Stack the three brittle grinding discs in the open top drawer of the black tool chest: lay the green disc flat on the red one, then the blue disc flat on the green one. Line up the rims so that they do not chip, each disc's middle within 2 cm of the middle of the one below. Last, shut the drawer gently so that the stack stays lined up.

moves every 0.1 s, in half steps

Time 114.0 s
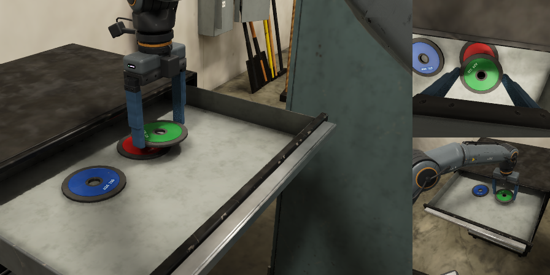C528 R473604450500600500557500582114e529502364

R445524515500496500500
R468528508
R486526504
R495518503
R498510501501500502500
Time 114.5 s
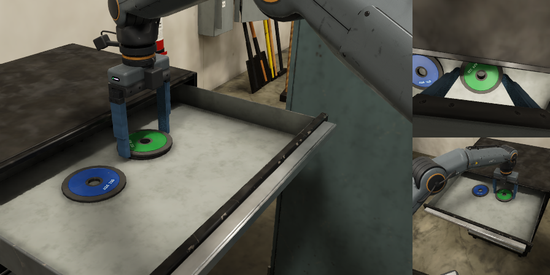C528 R467610452500600500556500583114e524512368

hold
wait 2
R500502500500500500514
hold
hold
R500500500
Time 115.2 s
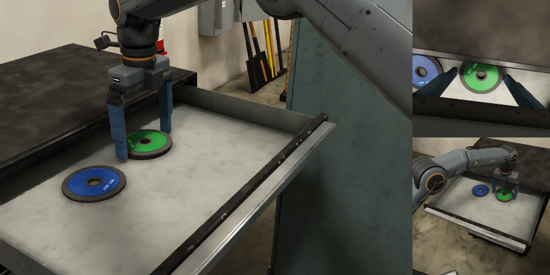C528 R467610452500600500556500583128e524511367

hold
hold
R500490500
R499474498
R491462480
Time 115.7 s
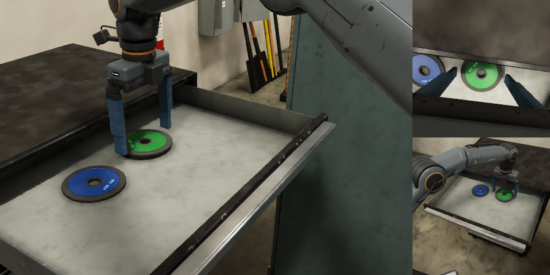C528 R467607451500600500556500583128e525510367

R478458453
R464468428
R456488417
R453502414
R454506411
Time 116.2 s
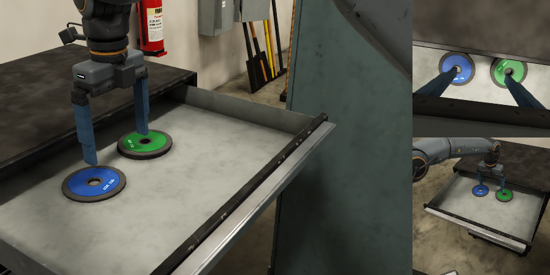C528 R456602430500600501556500583128e522498356

R459510418
R464516428
R474520450
R486520471
R494516487
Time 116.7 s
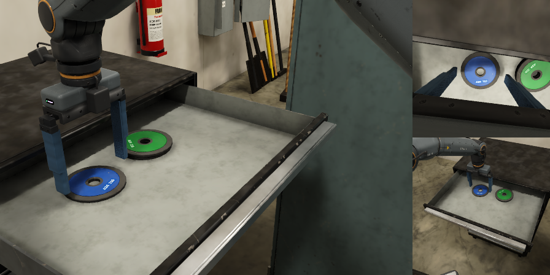C528 R448607416500600500556500583128e518494348

hold
hold
hold
R501512502
R501524502
R500524500
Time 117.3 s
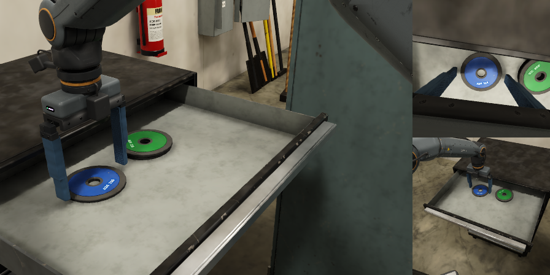C528 R448610416500600500556500583128e517495349

R498516501500500500493
hold
R501504502
R500502500500500500504
R502502499500500500493
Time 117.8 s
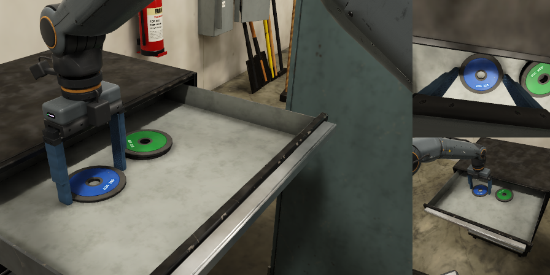C528 R448612416500600500556500583121e516496349

hold
hold
R500502500500500500504
R500502500500500500493
hold
hold
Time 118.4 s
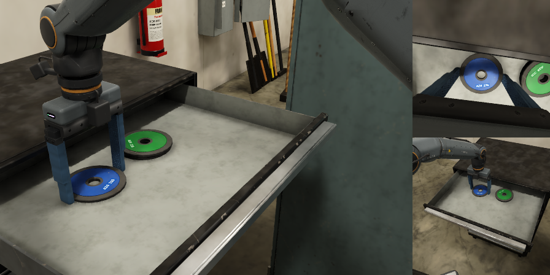C528 R448612416500600500556500583115e517496349

R500502500500500500504
hold
R501502502500500500504
hold
hold
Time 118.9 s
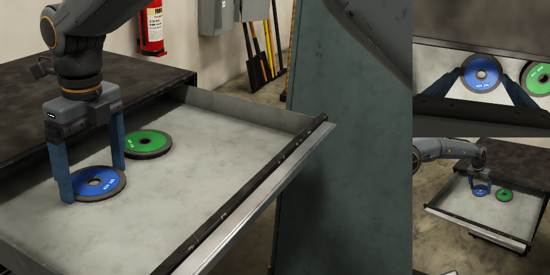C528 R448612416500600500556500583114e517496349

hold
hold
hold
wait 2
R501484502
R503462507
